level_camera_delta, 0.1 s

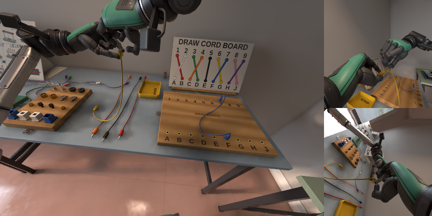R -109 96 345, -22 79 58, -94 -33 9, 13, tips 17 27 106, 17 67 108, 6 43 74, -10 40 66, -22 39 59. L -130 112 363, 86 47 -20, -49 66 -57, 1, tips 15 -35 124, 16 -57 126, 6 -45 63, -10 -43 56, -22 -41 51. Base. Camera 1163, 4 69 73, 100 -6 0

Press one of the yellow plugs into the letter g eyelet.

R500500500500500500501t501500500i500500500m500500500r500500500l500500500 L500500500500500500499t502487496i502512496m500500500r500500500l501500500 B500500500
